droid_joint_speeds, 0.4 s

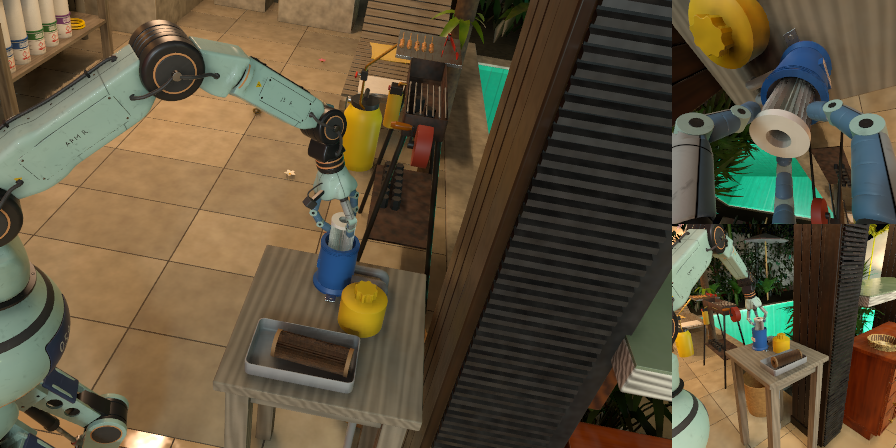R joints -20 41 74 -17 44 -76, 620 193 174, 28 -6 -96, -26 95 -14, 52, tips 0 -35 146, 29 17 146, -29 17 146. Torso joints 254. Camera 344 -848 953, 20 79 -59, 98 -15 12

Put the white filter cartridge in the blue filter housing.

[0.00, 0.05, 0.01, -0.02, -0.06, 0.02, 0.74, 0.000, -0.007, 0.002, 0.006, 0.003, 0.004, -0.004, 0.004, 0.004, 0.000]
